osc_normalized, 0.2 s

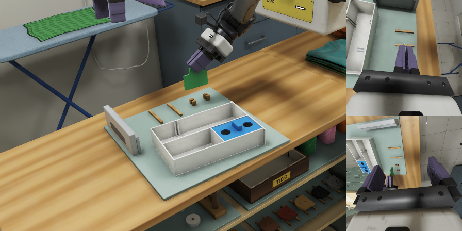R 607 -123 295, 12 12 -99, 1 -99 -12, 94. L 442 14 140, 81 -13 -58, -15 -99 0, 3. Base. Camera 1010 905 640, -40 -75 -53, -84 53 -11

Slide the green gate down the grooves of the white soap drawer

[0.000, 0.000, 0.000, 0.000, 0.000, 0.000, -1.00, 0.052, 0.043, 0.013, 0.000, -0.013, -0.219, 1.00, 0.000, 0.000, 0.000]
